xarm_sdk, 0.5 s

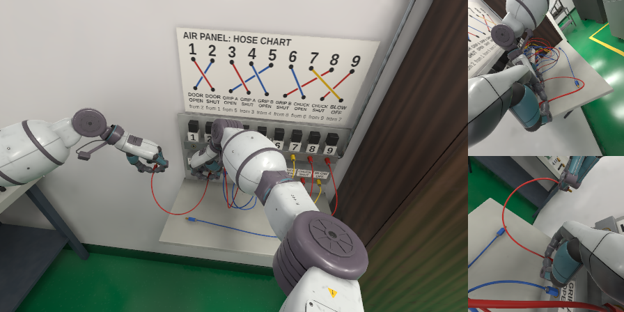R 779 255 96, 21 -14 -97, -27 94 -19, 0, tips 24 45 133, 27 71 136, 9 55 78. L 648 398 171, 22 -2 -98, -49 86 -13, 0, tips 25 -44 133, 27 -71 136, 9 -55 79. Base. Camera 276 -102 708, 70 35 -63, 48 -88 4
right.set_servo_cartesian([779.0, 255.2, 96.2, -168.9, 9.1, -162.4])
right.set_gripper_position(0)
right.move_thumb(24.5, 44.6, 133.4)
right.move_index(27.2, 71.5, 136.1)
right.move_middle(8.9, 55.4, 78.4)
left.set_servo_cartesian([648.2, 397.7, 170.5, -172.6, 10.1, -148.9])
left.set_gripper_position(0)
left.move_thumb(24.7, -44.5, 133.1)
left.move_index(27.1, -71.5, 135.7)
left.move_middle(8.9, -55.4, 78.6)
base.move(0.0, 0.0, 0.0)

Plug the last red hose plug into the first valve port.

right.set_servo_cartesian([782.8, 257.9, 100.8, -168.3, 8.1, -162.8])
right.move_thumb(25.1, 48.8, 131.4)
right.move_index(28.1, 66.5, 133.3)
right.move_middle(8.9, 55.4, 78.3)
left.move_thumb(25.5, -52.5, 129.2)
left.move_index(28.9, -61.8, 130.5)
left.move_middle(8.8, -55.5, 78.5)
